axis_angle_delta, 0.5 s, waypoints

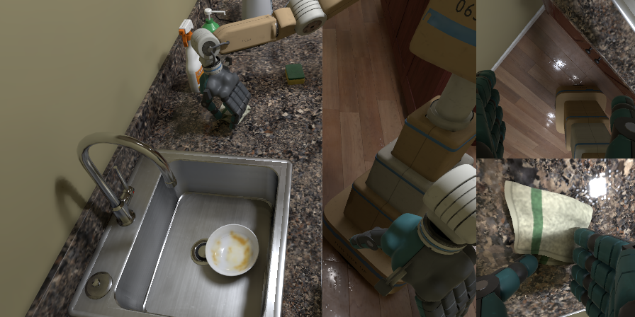R 577 -467 909, -8 13 -99, -53 83 16, 50, tips 0 -40 180, 43 36 183, 14 36 183, -14 36 183, -43 36 183. L 651 242 1036, 0 0 -100, 0 -100 0, 156, tips 0 97 180, 43 -93 183, 14 -93 183, -14 -93 183, -43 -93 183. Camera 974 258 1650, -32 -56 -77, -81 58 -8

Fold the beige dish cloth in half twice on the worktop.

right position: 0.0 0.1 1.8; rotation: 0.95 0.32 -0.06 0.2; gripper: 4.3; thumb: 0.0 0.4 0.0; index: 0.0 -0.3 0.0; middle: 0.0 -0.3 0.0; ring: 0.0 -0.3 0.0; little: 0.0 -0.3 0.0
left position: 0.0 0.0 0.0
